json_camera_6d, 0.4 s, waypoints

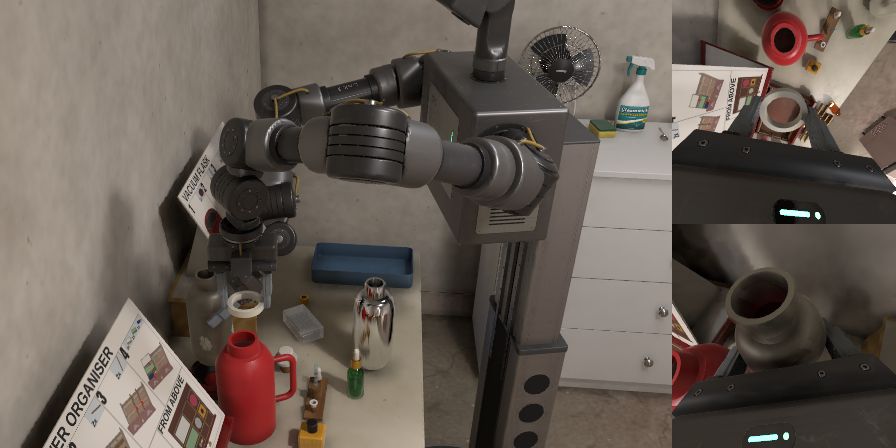R -268 173 1494, -73 68 -4, -46 -45 76, 88. L -154 129 1236, -1 87 50, 100 -1 4, 61. Base. Camera 1955, 1 -87 -50
{"right": {"position": [-0.268, 0.173, 1.494], "rotation": [-0.500, -0.580, -0.644, -0.463, -0.449, 0.764], "gripper": 0.088}, "left": {"position": [-0.154, 0.129, 1.236], "rotation": [-0.043, -0.501, 0.864, 0.999, -0.009, 0.045], "gripper": 0.061}, "base": [0.000, 0.000, 0.000]}

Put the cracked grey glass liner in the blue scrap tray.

{"right": {"position": [-0.227, 0.137, 1.501], "rotation": [-0.505, -0.564, -0.653, -0.477, -0.448, 0.756], "gripper": 0.080}, "left": {"position": [-0.154, 0.129, 1.236], "rotation": [-0.044, -0.502, 0.864, 0.999, -0.009, 0.046], "gripper": 0.055}, "base": [0.000, 0.000, 0.000]}
